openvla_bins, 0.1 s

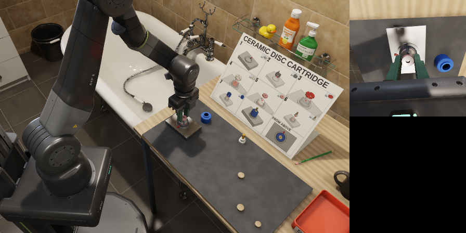R 32 -2 1104, -1 66 75, 72 -52 46, 24. Base. Camera 903, 0 -66 -75

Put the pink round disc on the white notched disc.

128 128 130 128 128 128 49 128 128 128
